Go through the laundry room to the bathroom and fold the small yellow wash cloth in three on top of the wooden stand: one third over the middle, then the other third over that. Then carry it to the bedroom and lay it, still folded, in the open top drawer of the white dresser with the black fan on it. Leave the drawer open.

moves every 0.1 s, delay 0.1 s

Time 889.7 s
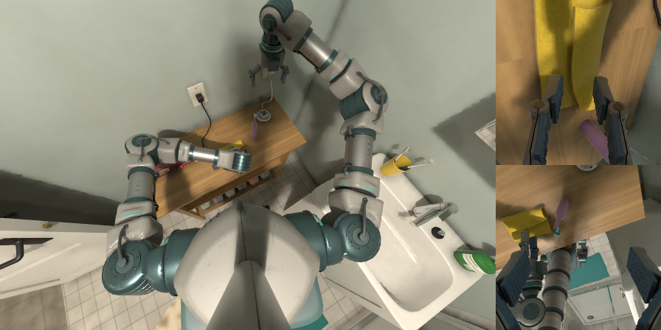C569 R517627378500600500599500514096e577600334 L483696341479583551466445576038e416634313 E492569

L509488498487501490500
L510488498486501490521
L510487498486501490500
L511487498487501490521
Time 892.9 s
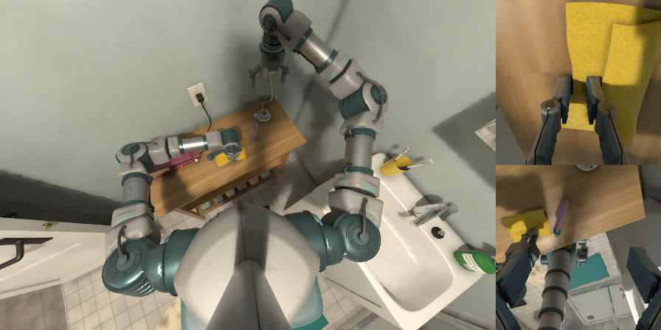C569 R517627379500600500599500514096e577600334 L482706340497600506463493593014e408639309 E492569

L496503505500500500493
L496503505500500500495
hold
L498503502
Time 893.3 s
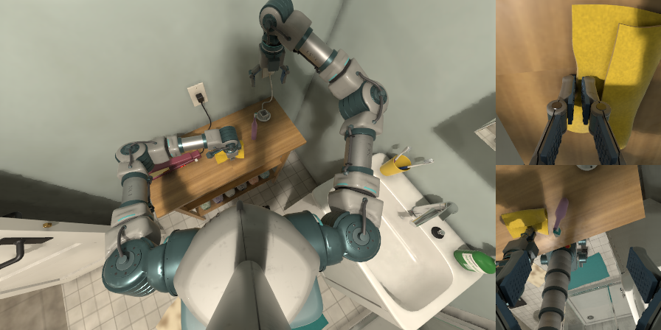C569 R517627379500600500599500514096e577600334 L481705342498600507463493593006e408639309 E492569

L497495502
L497486503
L498481504
L499479503
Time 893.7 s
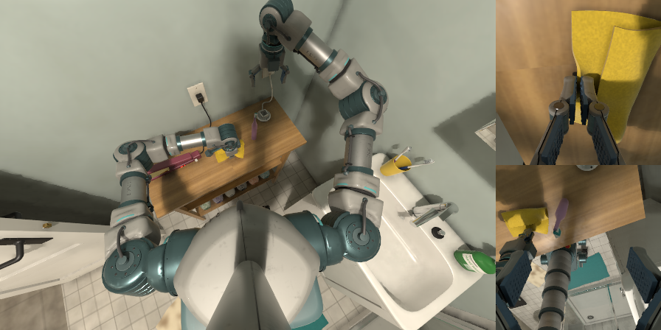C569 R517627379500600500599500514096e577600333 L480701343497600506463493593003e407636309 E492569

L499485501
hold
hold
hold
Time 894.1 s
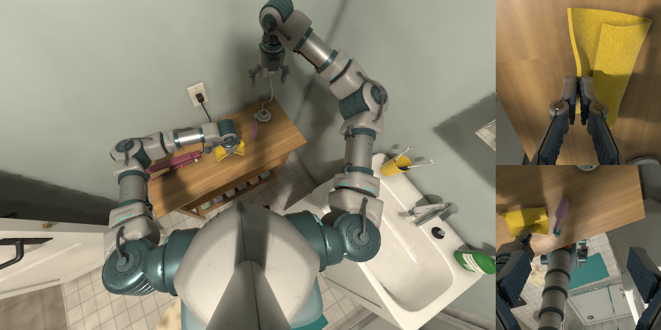C569 R517627378500600500599500514096e577600334 L480698343497600506463493593003e407634310 E492569

hold
L498495502493501497500
L496491507486501495500
L494490510483501494500
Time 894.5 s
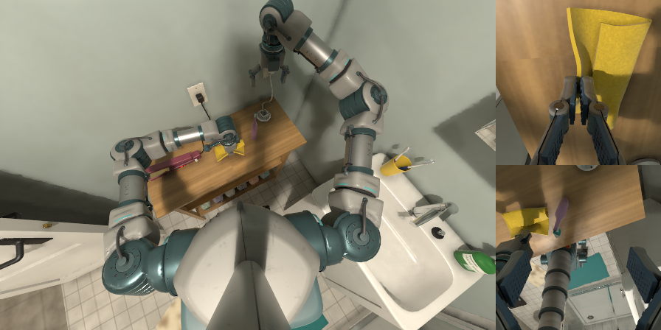C569 R517627378500600500599500514096e577600334 L480697344500600499464501593003e407634310 E492569

L495492511484501494500
L493495516488502494500
L491498520492502496500
L490503522496502498500
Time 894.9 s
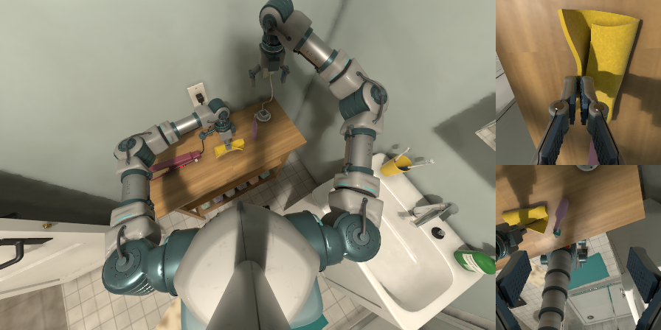C569 R517627378500600500599500514096e578600333 L477694351508597478467523592003e410634311 E492569

L491508520498502500500
L492511517501501501500
L494512513502500501513
L496508507
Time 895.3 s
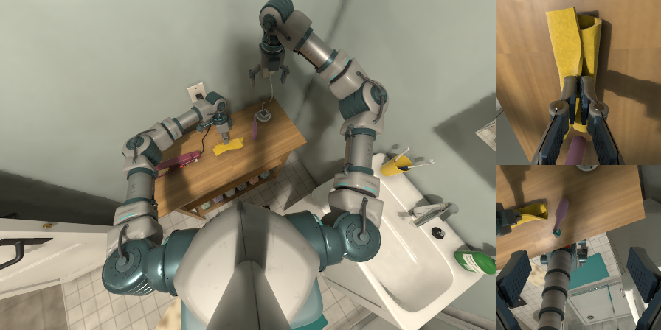C569 R517627378500600500599500514096e578600333 L474698359508597476469526592003e415635312 E492569

L498502501
hold
L499497499502500500500
L497490505507500502500
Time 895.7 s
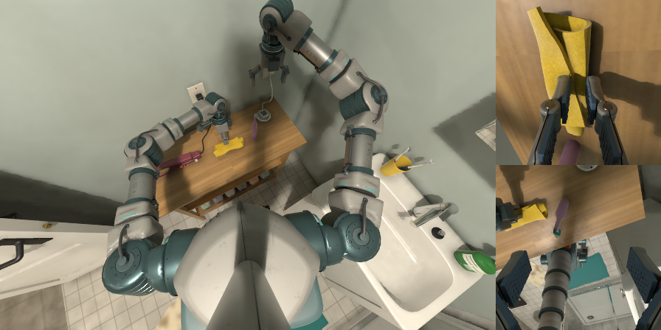C569 R517627378500600500599500514096e578600333 L473700361508597476469525592016e416635313 E492569

L495482509511501504513
L494475504512509503500
L494474496511517502526
R499498498 L497476489510523501500
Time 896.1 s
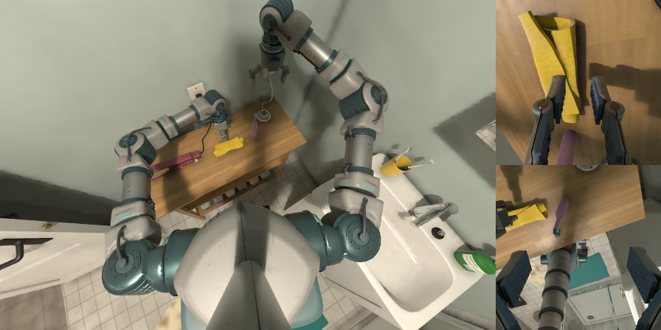C569 R517627378500600500599500514096e578600333 L471692363503600491477509597036e412631312 E492569

L500480483507527501511
L502486481504530501500
L503490482501531500514
L505493482499532500500
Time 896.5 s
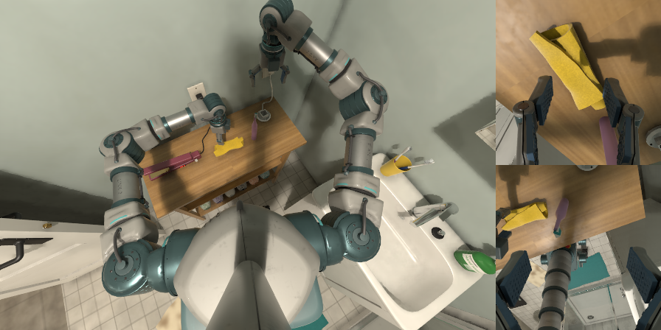C569 R517627378500600500599500514096e578600333 L472685356500600501523499597062e404625310 E492569

L506495480499532500514
L507495479499532500500
L507495479500532500514
L507495479500532500500
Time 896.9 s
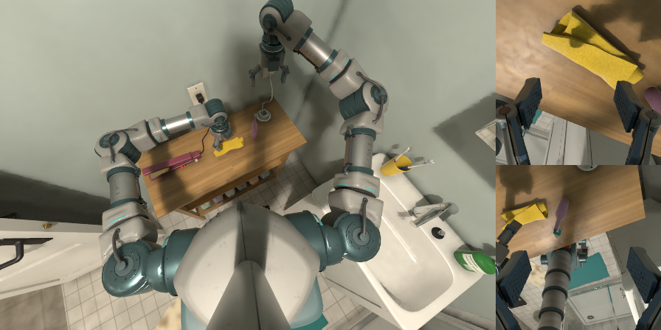C569 R517627378500600500599500514096e578600333 L474683349500600500561500579077e403624310 E492569

L506495479499532500513
L506495480499531500500
L506496482500528500500
L504497488500517500500
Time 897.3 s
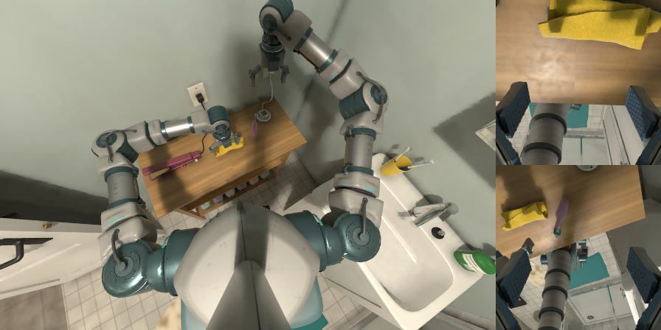C569 R517627378500600500599500514096e578600333 L477682340500600500590500543096e402623310 E492569

hold
hold
hold
hold
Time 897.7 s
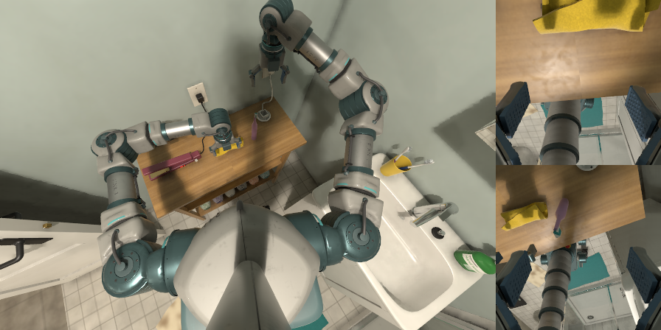C569 R517627378500600500599500514096e578600333 L478682339500600500594500534096e402622310 E492569

L490504504501499497488
L480509510502499494469
L471514514503498492500
L468516517504498491476
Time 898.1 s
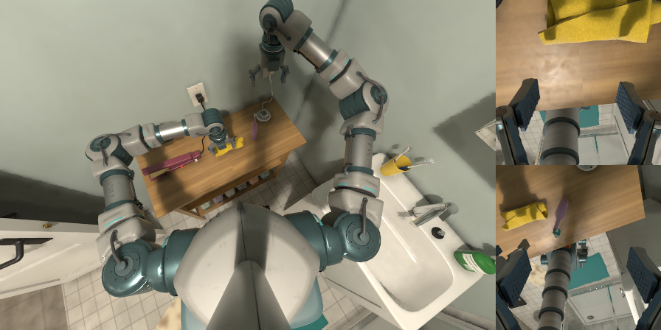C569 R517627378500600500599500514096e577600334 L472685342506600502594494535070e397624307 E492569

L473518514503498492500
L482518509503498494500
L490519504
L496519500
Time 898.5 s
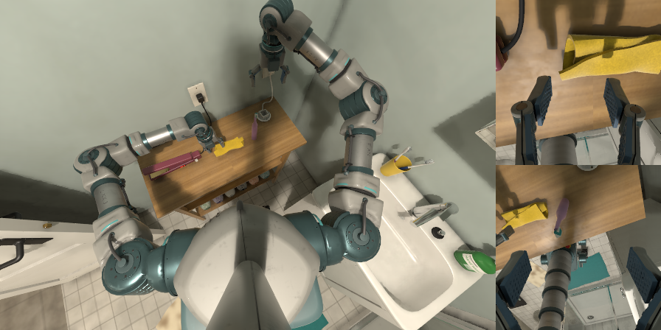C569 R517627378500600500599500514096e578600334 L463693348516599506591483537056e388629299 E492569

L500519499
L501519499
L500519499
L500517499
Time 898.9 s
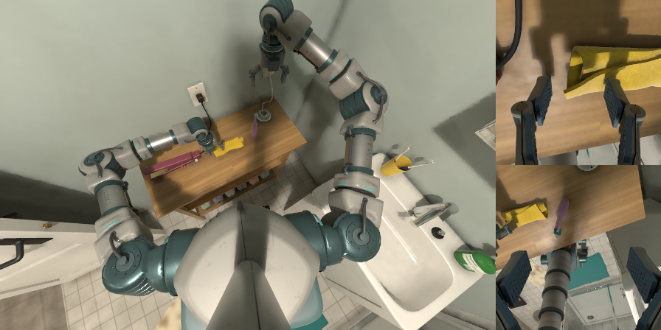C569 R517627378500600500599500514096e578600334 L462703348516599506591483537056e389634298 E492569

L500510499
hold
hold
hold
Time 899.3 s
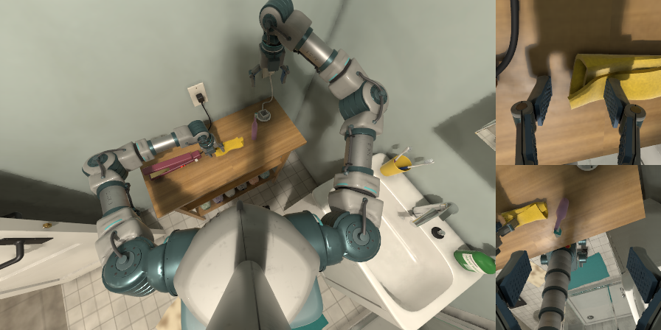C569 R517627378500600500599500514096e578600334 L462706348516599506591483537056e389636298 E492569

L502500499500500500489
L504500500500500500478
L505500501
L506501501500500499475
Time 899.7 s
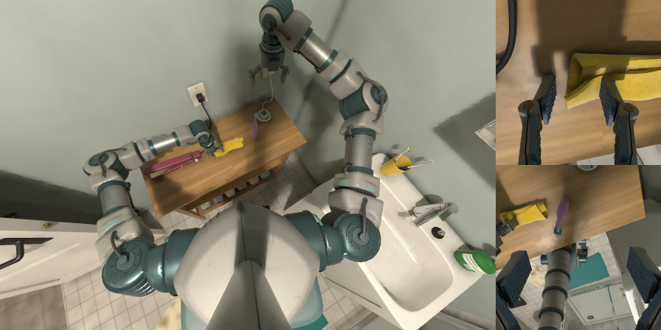C569 R517627379500600500599500514096e578600334 L463705348516599506591483537034e390636299 E492569

L505501501
L504502500500500500490
L504502500500500501490
L504502500499500501490
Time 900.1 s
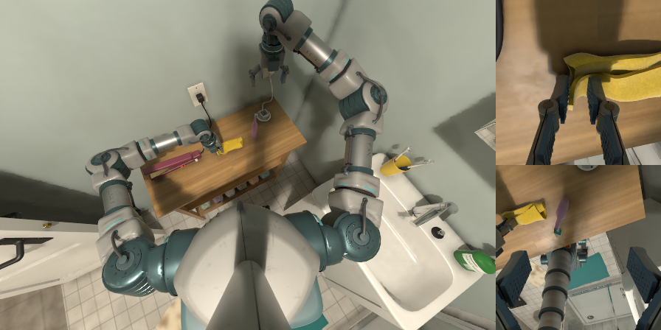C569 R517627379500600500599500514096e578600334 L465705349517598507591482537017e391636300 E492569

L504503501499500501492
L504503501500500500494
hold
L500502500499500501500
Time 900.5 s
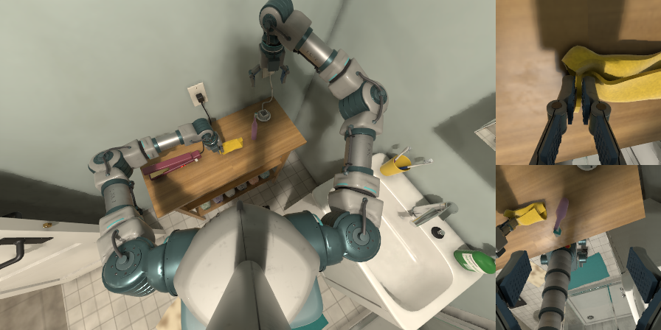C569 R517627379500600500599500514096e577600334 L467705350517598507591482537006e392636301 E492569

L503494501498500503500
L506485502498500505500
L508476503498500507500
L509470502497500508490
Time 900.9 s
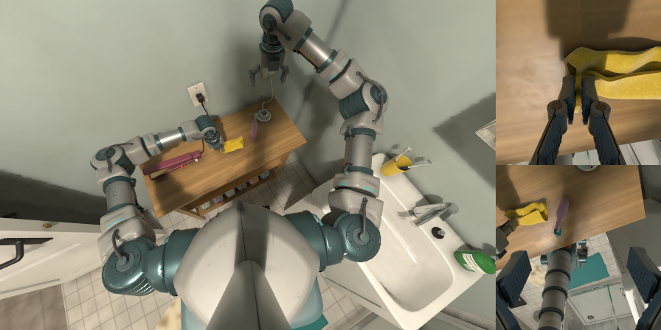C569 R517627379500600500599500514096e578600333 L468701350512599504592487537006e395634302 E492569

L509468500497500508500
L509468499497500507500
L510466496498500505500
L511463493
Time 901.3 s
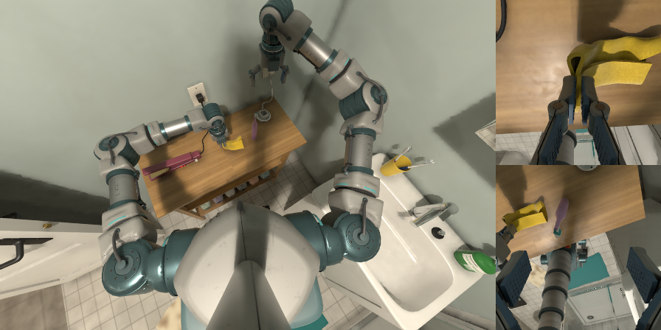C569 R517627378500600500599500514096e578600333 L472688351501600500593498538005e401627308 E492569

L511460489
L512458486e505479505
L512459485e506477505
L511461486
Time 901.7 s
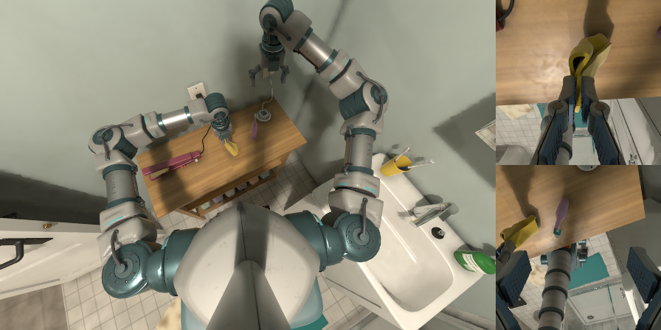C569 R517627378500600500599500514096e578600333 L477671346500600501593499537005e403618311 E492569

L508468488
L506476491
L503487495
hold
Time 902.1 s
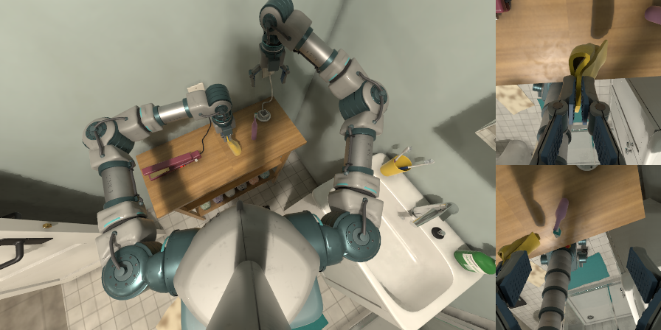C569 R517627378500600500599500514096e577600334 L480659342500600500593500537005e405611312 E492569

hold
hold
hold
hold
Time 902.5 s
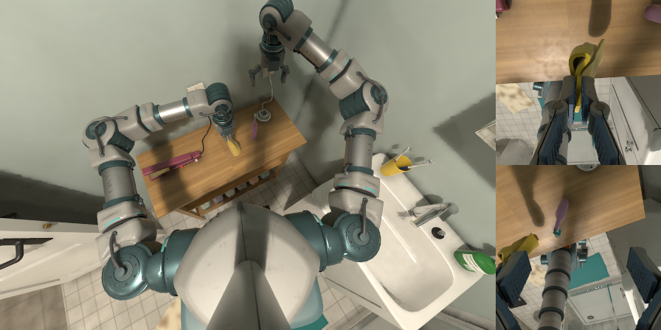C569 R517627378500600500599500514096e578600333 L480659342500600500593500537005e405610312 E492569

hold
hold
hold
hold
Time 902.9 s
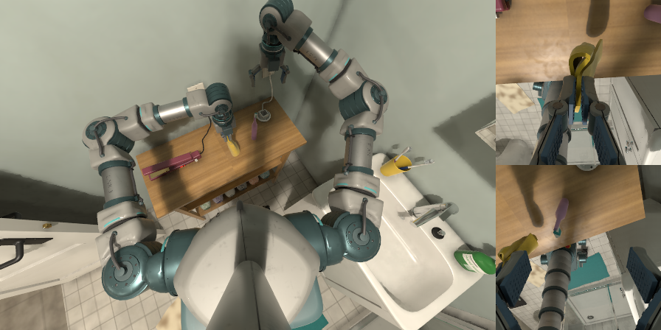C569 R517627378500600500599500514096e577600333 L480659342500600500593500537005e405610312 E492569

hold
L503509498
L506520498
L508527499
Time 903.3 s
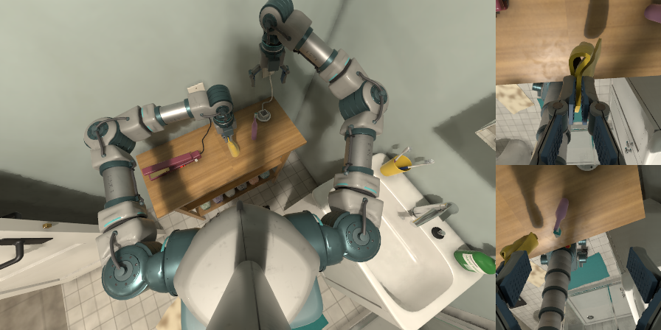C569 R517627378500600500599500514096e578600334 L481662342500600500593500537005e406611312 E492569

L507529499
L501527496500500500500
L493525493
L486521492
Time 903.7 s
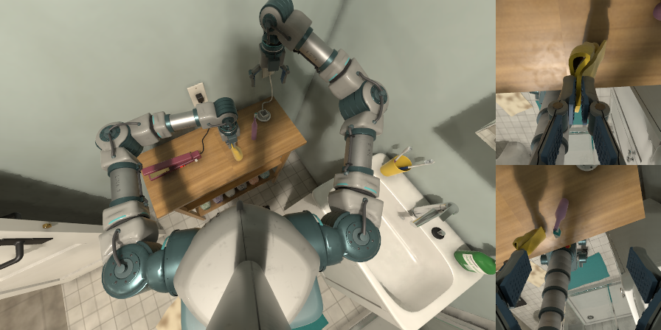C569 R517627378500600500599500514096e577600333 L483674341500600500593500537005e408618313 E492569

L481518490
L479517490500500499500
L479517491
L480517491501500498500
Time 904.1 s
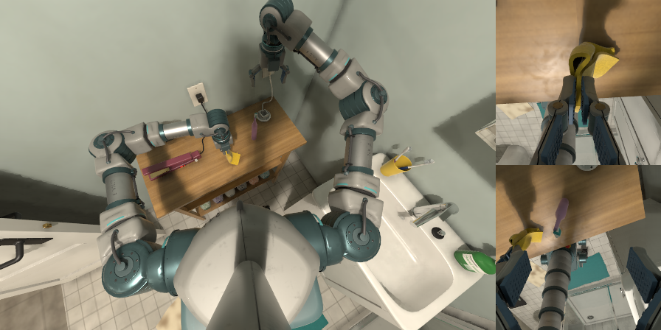C569 R517627378500600500599500514096e577600333 L475683338501600500593499538005e401623309 E492569

L480517490501500497500
L480517490501500497500
L480517491501500497500
L482515491501500497500
